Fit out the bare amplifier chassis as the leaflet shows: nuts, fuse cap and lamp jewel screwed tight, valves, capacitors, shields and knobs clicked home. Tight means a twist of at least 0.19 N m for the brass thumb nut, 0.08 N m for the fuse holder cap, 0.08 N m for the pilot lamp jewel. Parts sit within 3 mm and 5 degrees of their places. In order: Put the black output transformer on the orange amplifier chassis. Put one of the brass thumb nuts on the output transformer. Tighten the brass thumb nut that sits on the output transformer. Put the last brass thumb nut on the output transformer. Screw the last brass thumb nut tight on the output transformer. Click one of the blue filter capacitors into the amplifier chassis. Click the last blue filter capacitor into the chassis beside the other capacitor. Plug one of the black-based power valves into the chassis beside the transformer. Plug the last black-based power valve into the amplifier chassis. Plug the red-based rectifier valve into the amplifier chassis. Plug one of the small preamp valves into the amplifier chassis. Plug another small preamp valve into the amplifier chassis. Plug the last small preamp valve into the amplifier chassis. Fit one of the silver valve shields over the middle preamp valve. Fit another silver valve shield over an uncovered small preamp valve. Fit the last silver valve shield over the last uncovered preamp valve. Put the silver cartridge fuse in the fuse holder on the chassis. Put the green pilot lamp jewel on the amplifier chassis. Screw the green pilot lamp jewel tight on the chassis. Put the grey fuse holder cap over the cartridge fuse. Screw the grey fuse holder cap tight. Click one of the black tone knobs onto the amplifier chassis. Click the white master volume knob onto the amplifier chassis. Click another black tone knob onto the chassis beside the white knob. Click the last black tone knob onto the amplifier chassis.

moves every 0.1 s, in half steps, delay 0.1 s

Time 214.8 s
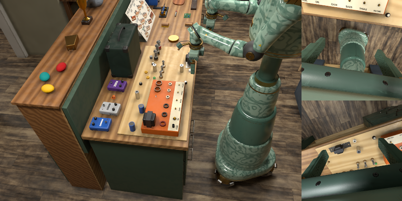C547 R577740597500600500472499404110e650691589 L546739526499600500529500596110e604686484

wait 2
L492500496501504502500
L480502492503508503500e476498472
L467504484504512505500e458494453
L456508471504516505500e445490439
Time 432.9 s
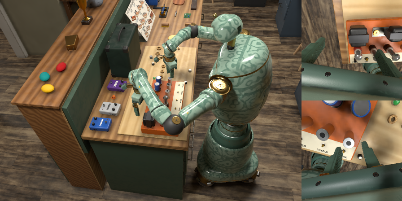C547 R513784566499600501463499593043e554743622 L471764479499600500545500589110e509732422

R525476609500516500485e557488578
R529506622501516499500e569508580
R530522626501518499500e577524576
R527528626500518497500
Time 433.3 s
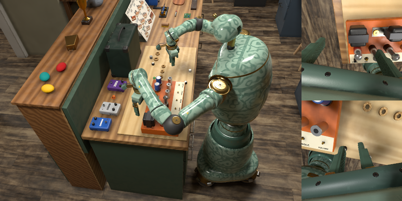C547 R518780589500600501473499596028e565740637 L471764479499600500545500589110e509732422

R526530627501518499500
R529532630501516499500
R531532631500516500500
R530530632500518500500
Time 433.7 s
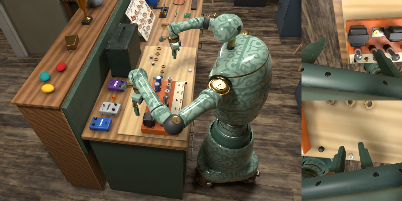C547 R524787615500600500485500599028e582746649 L471764479499600500545500589110e509732422

R529528630501518499500
R527528629501516499500
R524528629500516500500
R524526632501518501500
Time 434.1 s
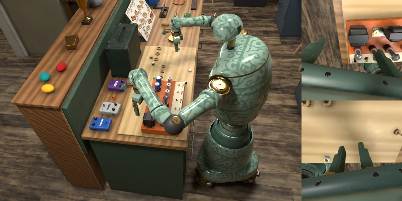C547 R530793643501600500498500600028e597750656 L471764479499600500545500589110e509732422

R525524626503516500500
R524532619503516500500
R523542606503514500500
R515548573501510501500
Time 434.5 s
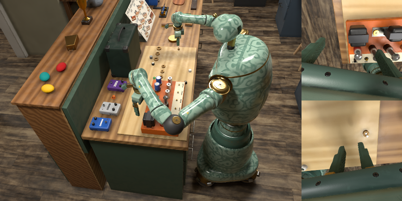C547 R535799669501600500510500599028e604753657 L471764479499600500545500589110e509732422

R508546539
R502534514503502500500
R500518503
hold
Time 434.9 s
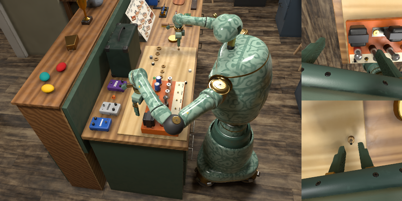C547 R537808677501600500513500599028e605757656 L471764479499600500545500589110e509732422

hold
hold
R500518500
R500536500499500501500
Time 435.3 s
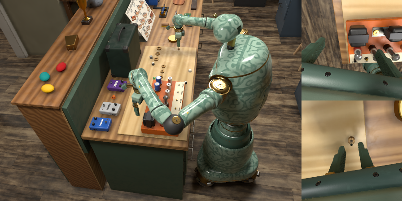C547 R536808677501600501513499599028e605758656 L471764479499600500545500589110e509732422

R499530499
R499514499
hold
R501500499
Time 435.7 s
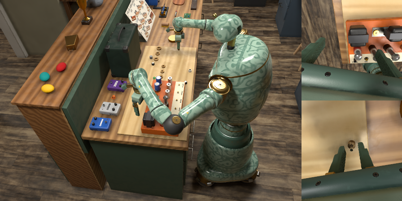C547 R536814676500600500513500599028e605760656 L471764479499600500545500589110e509732422

R501500499501500501472
hold
R500498500500500500500
hold
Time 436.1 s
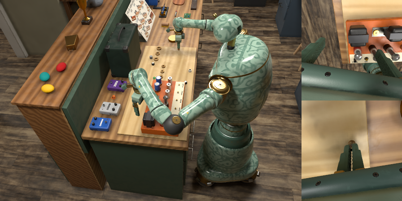C547 R536814676500600500513500599005e605760656 L471764479499600500545500589110e509732422

hold
hold
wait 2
R500474497
R498448489
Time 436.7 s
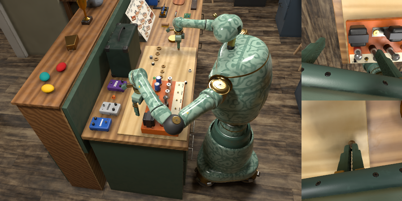C547 R536814676500600500513500599005e605760656 L471764479499600500545500589110e509732422

R491436460500496500500
R484442428500492500500
R479450405499490499500
R477458397499488499500
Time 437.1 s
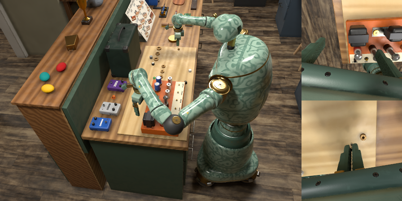C547 R533801666499600501510499600005e605756657 L471764479499600500545500589110e509732422

R476460390499488499500
R476462387499488499500
R476462387499488499500
R476462387499488499500
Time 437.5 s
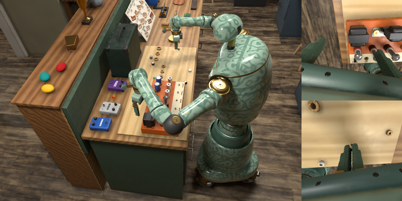C547 R528793644500600501501499600005e599752656 L471764479499600500545500589110e509732422

R475464385499488499500
R475464388500488500500
R479466396500488500500
R481466404497490500500
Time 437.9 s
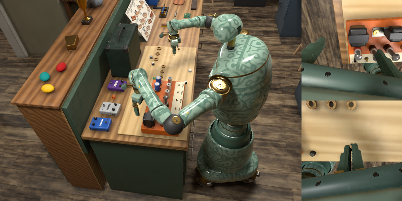C547 R523786620500600501493499600005e587747652 L471764479499600500545500589110e509732422

R487474429497492500500
R490482450
R494492476500498500500
hold
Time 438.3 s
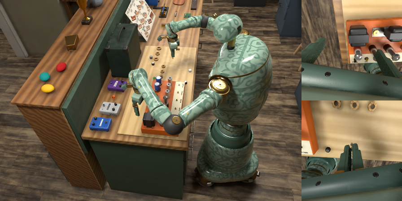C547 R520781607500600501488499599005e578742647 L471764479499600500545500589110e509732422

hold
hold
B500500503
B500500513
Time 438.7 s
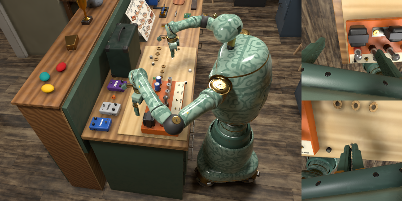C547 R520781606501600501487499599005e577741646 L471764479499600500545500589110e509732422

B500500527
B501500541
B501501552
B500501563
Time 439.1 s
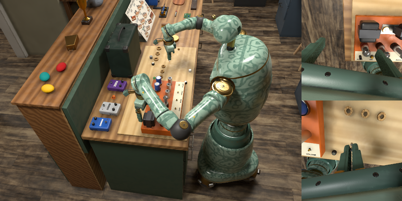C547 R512781598500600501479499598005e568741643 L475764466499600500537500593110e516732415

B500501571
B501501576
B501501576
B500501573
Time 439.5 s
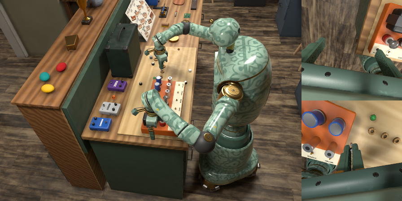C547 R497781574500600501458499591005e543741631 L489764438499600500517500599110e538732397

B500501567
B501501561
B501501549
B500501537
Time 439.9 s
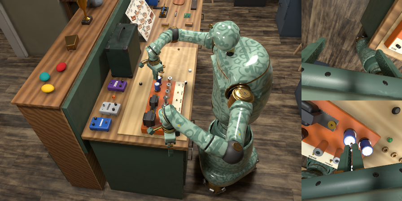C547 R489781551500600501442499582005e522741615 L506764415499600500498500600110e564732384

B500500523
hold
hold
hold
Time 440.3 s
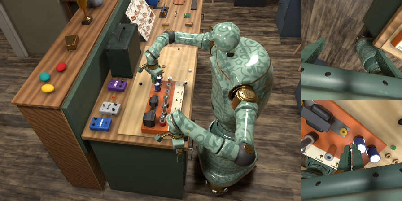C547 R487781544500600501438499578005e515741607 L512764409499600500492500600110e574732380

hold
R511486470500498500500
R521472439500496500500
R532462411500494500500
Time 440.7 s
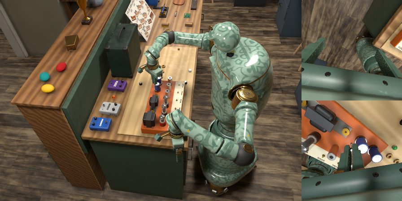C547 R488779540500600501437499578005e514741606 L512764410499600500492500600110e573732380

R539460393500492500500
R543474384498490500500
R544490376498490500500
R545498373498492500500
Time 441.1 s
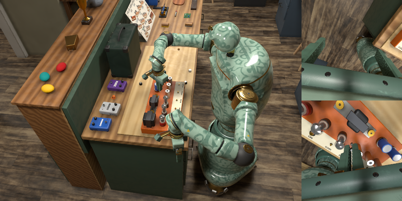C547 R496773517500600501432499574005e509733589 L512764410499600500492500600110e573732381

R545498373498492500500
R546502375498490502500
R542510380498490502500
R538536397496492501500
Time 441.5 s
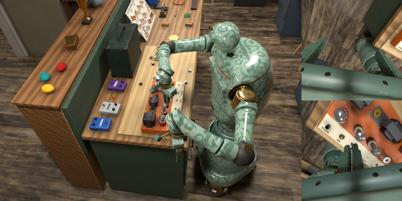C547 R505773491500600502428499569005e509731564 L512764410499600500493500600110e573732381

R529562417496494501500e520558425
R518566446
R511554470498498500500
R504534487
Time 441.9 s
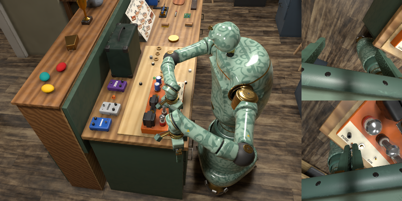C547 R510785476500600501425499567005e514739547 L512764409499600500493500600110e573732381

R501518496
hold
hold
hold
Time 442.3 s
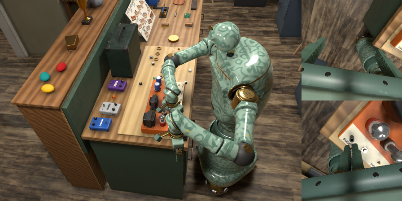C547 R511788474500600500425500566005e515743545 L512764410499600500492500600110e573732381

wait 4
R500510500
R502520500
R502524502
R502520502
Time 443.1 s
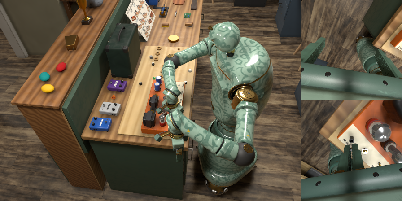C547 R511791474500600500425500566005e515744545 L512764410499600500492500600110e573732381

R502516500
R502510500
R502506500
R502504502
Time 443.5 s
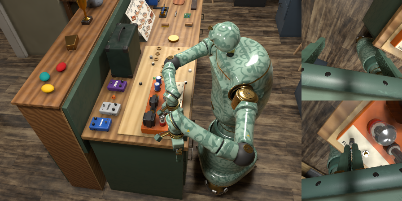C547 R511794474500600500425500566005e515747545 L512764410499600500492500600110e573732381

R502504502
R503502504
R500500502
R498500498
